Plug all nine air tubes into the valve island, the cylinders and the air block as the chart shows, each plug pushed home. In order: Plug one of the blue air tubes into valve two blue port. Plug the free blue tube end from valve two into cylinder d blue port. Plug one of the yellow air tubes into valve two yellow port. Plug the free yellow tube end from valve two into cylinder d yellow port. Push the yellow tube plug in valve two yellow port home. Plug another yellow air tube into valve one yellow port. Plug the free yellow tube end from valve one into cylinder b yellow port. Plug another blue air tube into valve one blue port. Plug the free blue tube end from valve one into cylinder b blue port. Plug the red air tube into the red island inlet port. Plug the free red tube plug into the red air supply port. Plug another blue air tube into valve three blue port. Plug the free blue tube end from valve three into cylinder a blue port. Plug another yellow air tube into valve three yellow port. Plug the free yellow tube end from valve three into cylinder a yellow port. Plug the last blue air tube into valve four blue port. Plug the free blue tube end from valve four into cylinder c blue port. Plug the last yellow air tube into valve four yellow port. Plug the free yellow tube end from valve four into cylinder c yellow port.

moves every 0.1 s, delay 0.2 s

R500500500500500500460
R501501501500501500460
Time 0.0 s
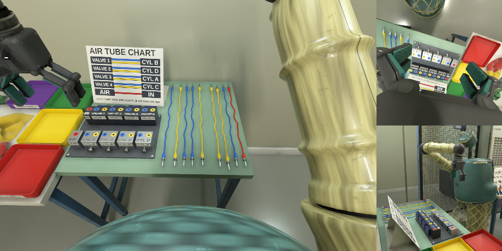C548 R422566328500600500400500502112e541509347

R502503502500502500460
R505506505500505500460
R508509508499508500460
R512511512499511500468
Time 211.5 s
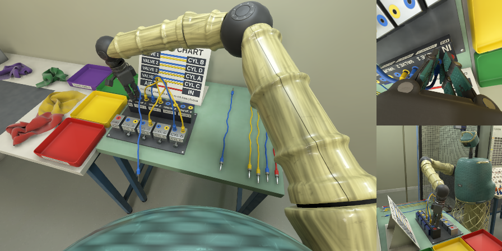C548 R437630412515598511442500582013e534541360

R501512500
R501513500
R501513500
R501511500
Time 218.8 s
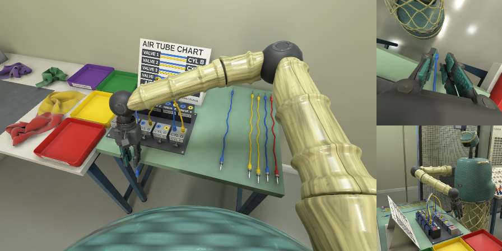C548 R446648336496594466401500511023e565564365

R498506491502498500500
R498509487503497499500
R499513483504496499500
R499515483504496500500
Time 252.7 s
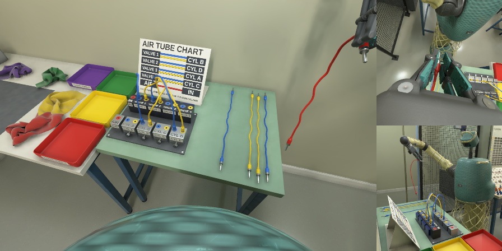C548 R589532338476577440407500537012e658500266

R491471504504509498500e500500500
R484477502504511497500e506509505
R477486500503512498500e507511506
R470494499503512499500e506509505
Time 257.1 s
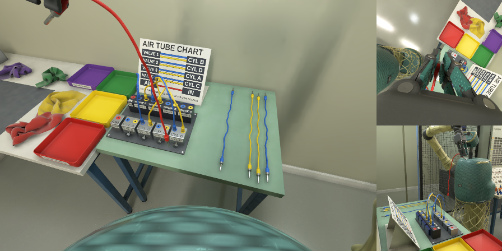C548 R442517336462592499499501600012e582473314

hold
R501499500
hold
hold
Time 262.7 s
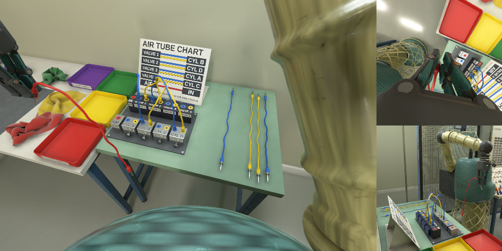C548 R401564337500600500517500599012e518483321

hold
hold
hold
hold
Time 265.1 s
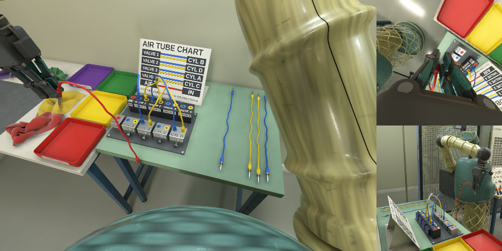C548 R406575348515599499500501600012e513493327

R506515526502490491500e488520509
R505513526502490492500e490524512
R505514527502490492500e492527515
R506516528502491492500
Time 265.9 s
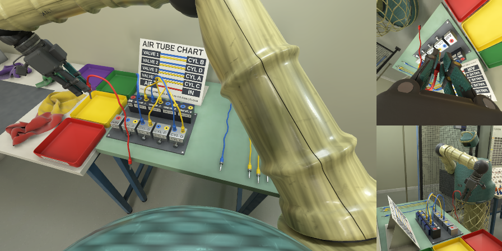C548 R411589371538592510472501596012e504512337

R509515527503492495500e503521513
R509515527502492496500
R509516524502492496500
R510517522503492496500
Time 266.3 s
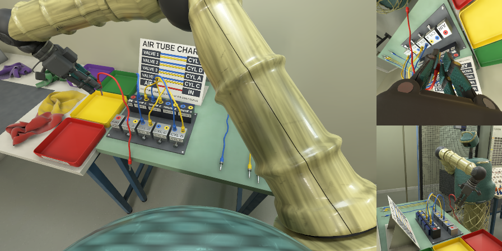C548 R414595382544588518460501592012e502519340

R509517522503493496500
R509518523502493497500
R509518523502493497500
R511516523502494497500
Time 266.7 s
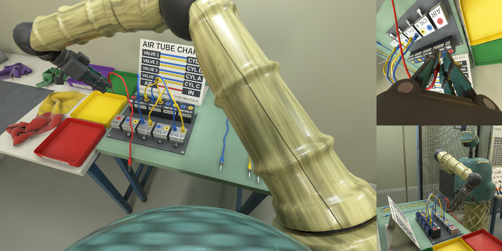C548 R418603393546585526450501587012e502524343

R511517522502494498500
R512519523502493499500
R512520523501493499500
R512519521501494500500
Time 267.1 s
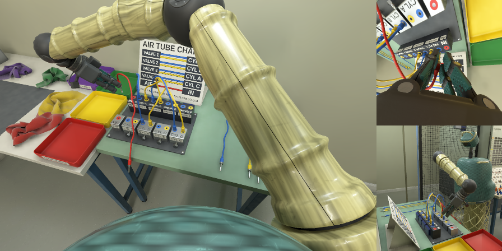C548 R423611403547582532442501582012e504528346

R509519515501495500500
R507518509500497500500
R504514504500498500500
R502509500
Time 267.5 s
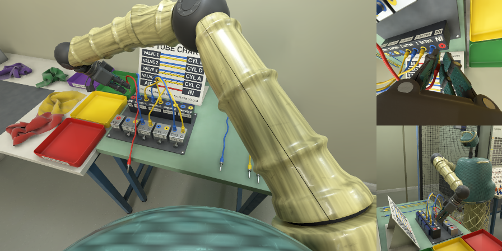C548 R427620412545581538435500576012e507533349

hold
hold
R500500500
hold
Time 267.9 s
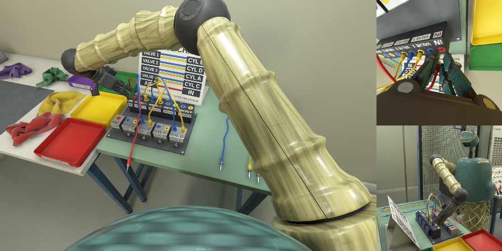C548 R429624413544581538434500575012e508534350

hold
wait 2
R499501500
R499502500499500501500
R499503501
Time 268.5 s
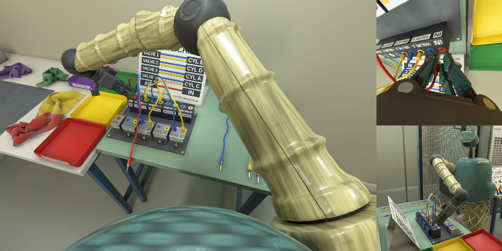C548 R429624413544581538434500575012e508535350

R500502501
R499502500500500501500
R499502500
hold
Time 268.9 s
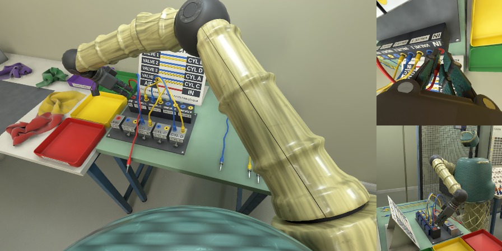C548 R428626413543582537434500575012e508536350

hold
R500501500
R500503500
R500504500
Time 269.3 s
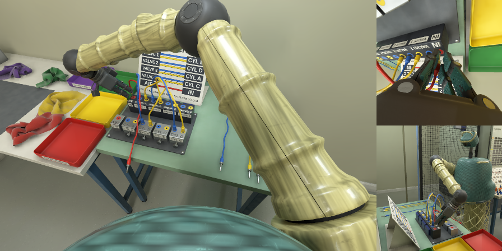C548 R428626413543582537434500575012e508536350

R500504500
R500504500
R500505500
R500504500
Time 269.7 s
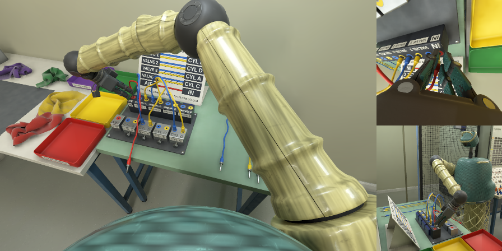C548 R428628413543582537434500575012e508537351

R500504500500500500500
R499504500
R499505500
R499506500
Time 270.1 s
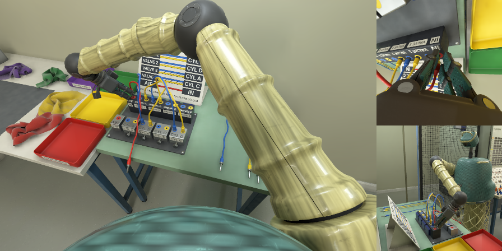C548 R428629414543582537434500575012e508538351

R500506500
hold
hold
R500501500498500503515
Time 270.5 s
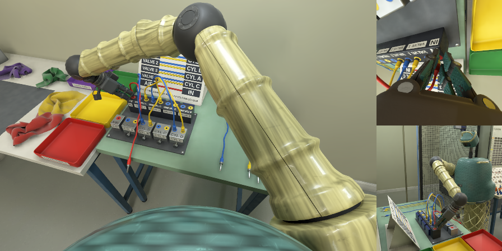C548 R428631413543582537434500576012e507539351

R500501500496500505505
R501499500494500508500
R501497499492500510500
R501497499492500510500
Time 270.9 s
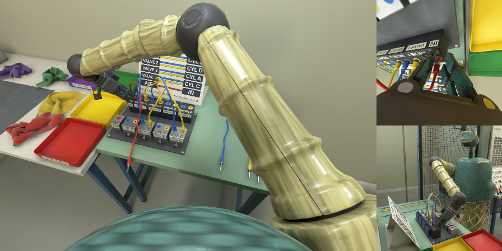C548 R428632413540584535434500576019e509539352

R500498500492500510500
R500498500492500511500
R500498500492500511500
R501498500493500508500
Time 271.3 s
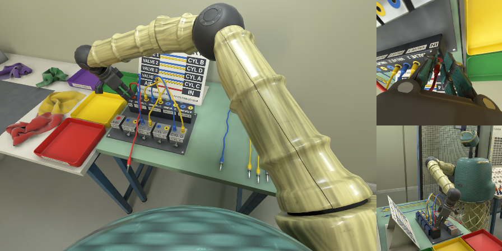C548 R428631413527593525435499576017e519541356

R501499500495500506500
hold
hold
hold
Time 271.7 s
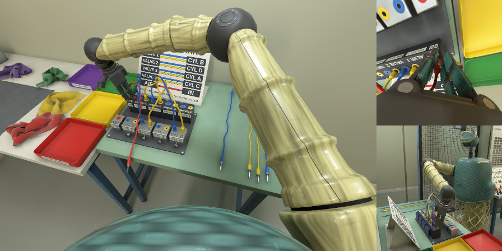C548 R428630413515598515435498576017e527544359

hold
R500500500
hold
R500501500
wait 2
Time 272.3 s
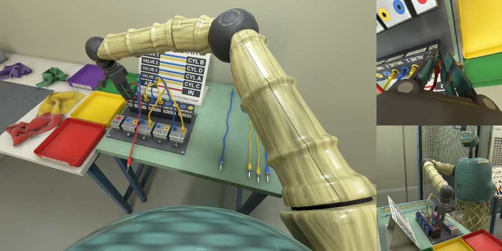C548 R428630413514598515435498576017e527544359

hold
R500499500500500500482
hold
hold
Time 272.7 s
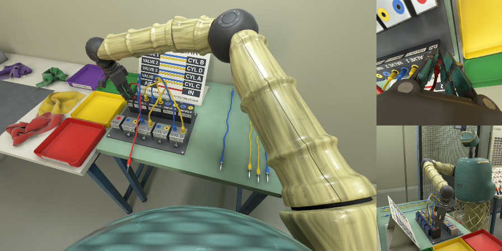C548 R428630413514598515435498576017e527544359

R500500500
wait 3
R500501500
R500503500499500500500
R500505500
R500507500499500501500
R501508501498500501500
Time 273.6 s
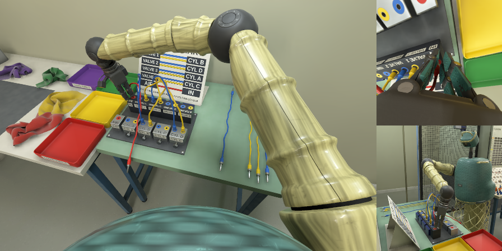C548 R428630413515598515435498576012e527544359

R501509501
R501510501498499501500
R501510500
R502510500498500501500
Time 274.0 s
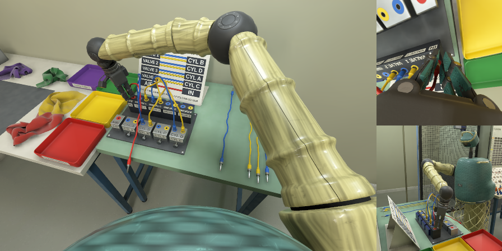C548 R428631414514598514435499576012e527545359

R502509501
R502508501
R502508501
hold
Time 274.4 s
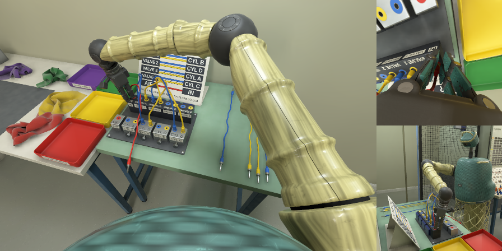C548 R429633414513598512434499575012e528547360

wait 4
R502505501
R502502501
R502499501
R502496501
hold
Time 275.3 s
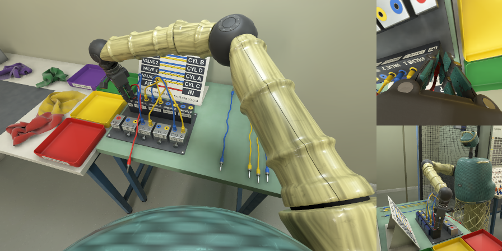C548 R429633414513598512434500575012e528547360

hold
R502496500
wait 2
R502495501
R502494501
hold
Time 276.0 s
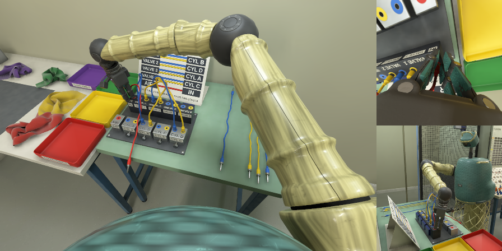C548 R429633413512599511434500575012e529547360

hold
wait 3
R502495501501500499514
R502496501501500499511
hold
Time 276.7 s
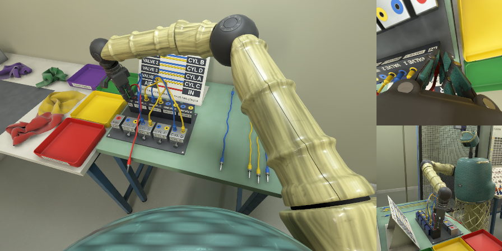C548 R429633413512599511434500575012e529547360

hold
hold
hold
R500500500
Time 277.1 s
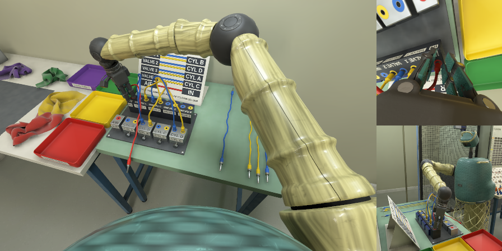C548 R429632414513598511434500575023e529546360

hold
hold
hold
hold
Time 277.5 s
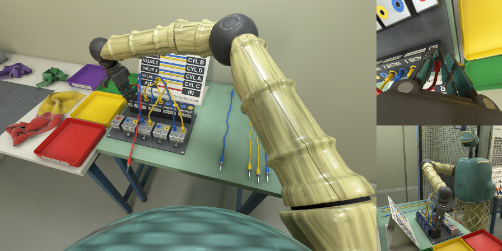C548 R429632414513598512434500575023e528546360

R498496498
R496492496
R492484494499500501500
R489476492
R486473486498500502500
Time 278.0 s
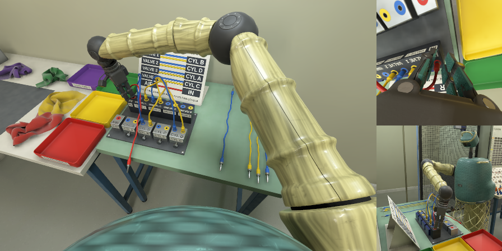C548 R428630413513599511434500575023e528545359

R484474480497499503500
R483479474497496503500
R484484471497494502500
R485485468497492502500
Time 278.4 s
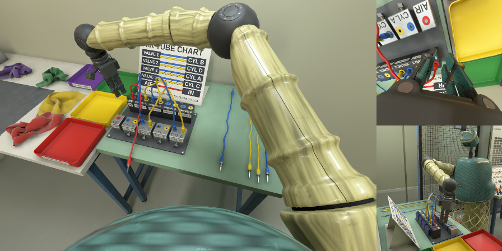C548 R421618406509599508433500574023e527541358

R487484466498491502500
R488487464497490503500
R488491463496489503500e502493498
R490497463496490503500
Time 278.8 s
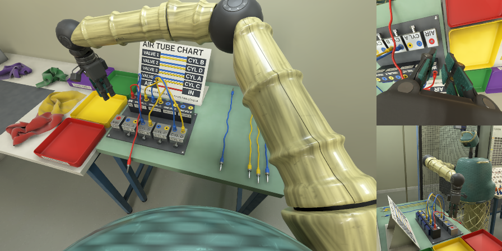C548 R415612391505600506424500565023e527536357

R494502462495491503500
R501506462495491503500
R507509463495491503500
R512512463494492502500
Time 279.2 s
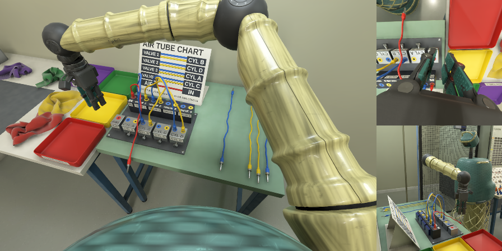C548 R412611375500600500415500553023e529535357

R515515465494493502500
R515518468495493502500
R516519471495494502500
R517520471494494502500
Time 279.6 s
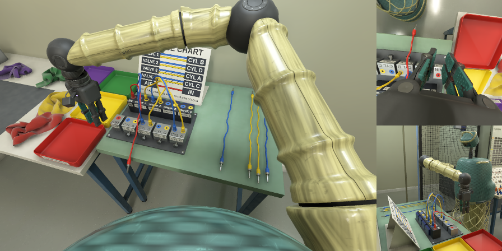C548 R417616359497600493410500543023e536538359

R519521471494494502500
R521523472495495502500
R522524474495496501500
R521524477495496501500
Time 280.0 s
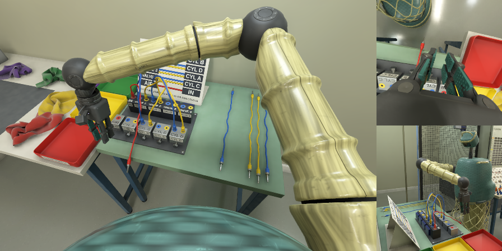C548 R425625346494599486406500534023e545544362

R520525480496496501500
R519527483496496501500
R516529485496497501500
R510530491
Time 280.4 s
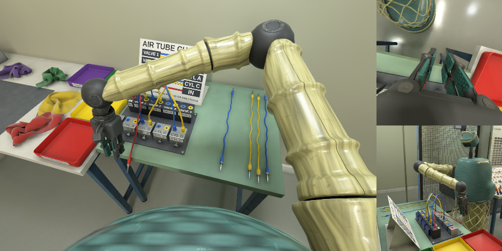C548 R434636337494598480404500528023e553551364

R503528497
R500521499
R500513499
hold
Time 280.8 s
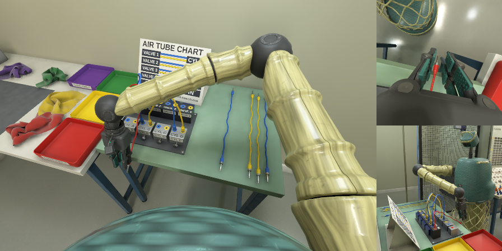C548 R437649333493597477404500526023e556559365

hold
hold
R500500500
hold
R500502501
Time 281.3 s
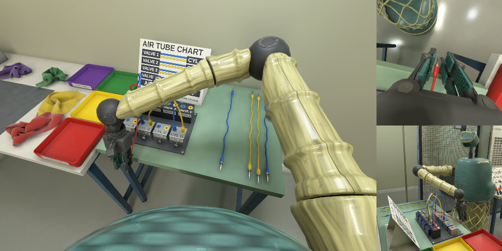C548 R438651333494597477404500527023e555561365

R499503502501499500500
R500504502501499499500
R500504502501500499500
R500505502502500500500
R500506502
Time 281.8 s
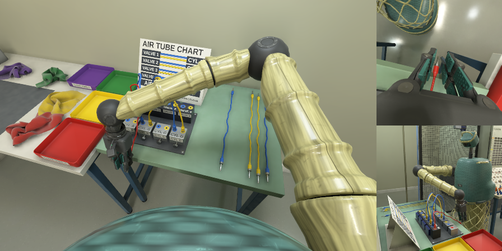C548 R438652334494597477403500526023e555561365

R500506502501499499500
R501505503
R501504504501500500500
R501504503
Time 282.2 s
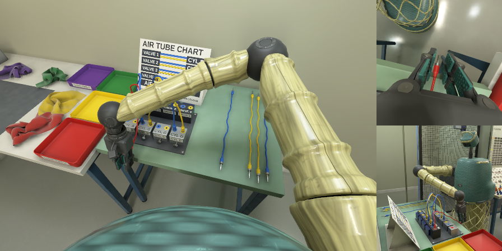C548 R437655335495598479403500525023e554562365

R500503502
R500502502
hold
R500500500
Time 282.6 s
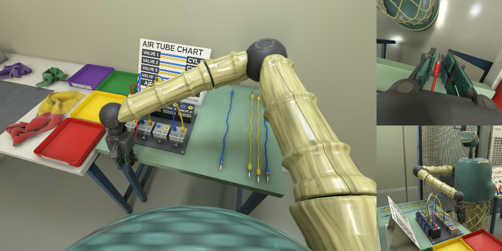C548 R438657336495598480403500525023e554562365

hold
hold
R500500500500500500476
hold
hold
